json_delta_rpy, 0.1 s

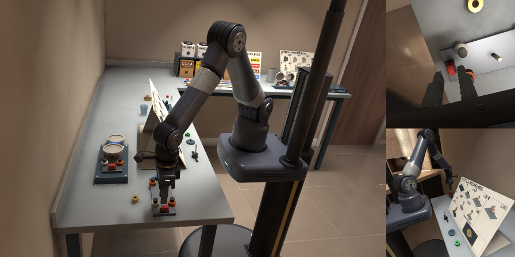R 441 257 71, 0 0 -100, 1 -100 0, 25. Base. Camera 554 989 676, -22 -88 -43, -98 19 11

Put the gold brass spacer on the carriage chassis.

{"arm": {"position": {"x": 11.3, "y": -7.0, "z": 3.1}, "rotation": {"roll": 0.2, "pitch": -0.1, "yaw": -0.1}, "grip": 0.29}}
